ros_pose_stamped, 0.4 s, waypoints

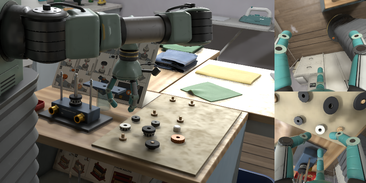R 460 -322 957, 0 0 -100, -92 38 0, 52, tips 0 -34 147, 29 17 147, -29 17 147. L 360 275 1176, 0 0 -100, 0 -100 0, 142, tips 0 82 147, 71 -41 147, -71 -41 147. Base. Camera -762 -519 1429, 94 12 -33, 15 -99 7
right_pose: {position: {x: 0.4605, y: -0.3219, z: 0.9574}, orientation: {x: 0.556, y: -0.831, z: 0.000, w: 0.001}}
right_gripper: {position: 0.0518}
right_thumb: {thumb_x: 0.0000, thumb_y: -0.0338, thumb_z: 0.1467}
right_index: {index_x: 0.0294, index_y: 0.0169, index_z: 0.1468}
right_middle: {middle_x: -0.0292, middle_y: 0.0173, middle_z: 0.1468}
left_pose: {position: {x: 0.3598, y: 0.2746, z: 1.1760}, orientation: {x: 1.000, y: 0.000, z: -0.001, w: 0.000}}
left_gripper: {position: 0.1421}
left_thumb: {thumb_x: 0.0000, thumb_y: 0.0820, thumb_z: 0.1466}
left_index: {index_x: 0.0711, index_y: -0.0410, index_z: 0.1465}
left_middle: {middle_x: -0.0711, middle_y: -0.0410, middle_z: 0.1465}
base: {forward: 0.0000, left: 0.0000, turn_left: 0.000}

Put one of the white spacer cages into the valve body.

right_pose: {position: {x: 0.4615, y: -0.3230, z: 0.8838}, orientation: {x: 0.556, y: -0.831, z: 0.001, w: 0.000}}
right_gripper: {position: 0.0517}
right_thumb: {thumb_x: 0.0000, thumb_y: -0.0336, thumb_z: 0.1468}
right_index: {index_x: 0.0289, index_y: 0.0168, index_z: 0.1468}
right_middle: {middle_x: -0.0292, middle_y: 0.0169, middle_z: 0.1468}
left_pose: {position: {x: 0.3599, y: 0.2747, z: 1.1760}, orientation: {x: 1.000, y: 0.000, z: -0.001, w: 0.001}}
base: {forward: 0.0000, left: 0.0002, turn_left: 0.000}
